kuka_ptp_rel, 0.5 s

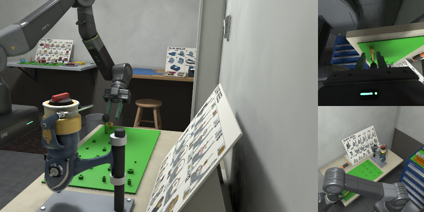R joints -56 63 84 -23 72 -18, 408 269 46, 0 -67 -75, 100 -1 1, 32. Torso joints 471. Base. Camera 747 -768 373, -13 96 -25, 99 15 5

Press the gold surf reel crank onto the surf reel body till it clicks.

PTP_REL {A1 1.29, A2 1.99, A3 2.39, A4 -2.51, A5 -4.41, A6 0.36}
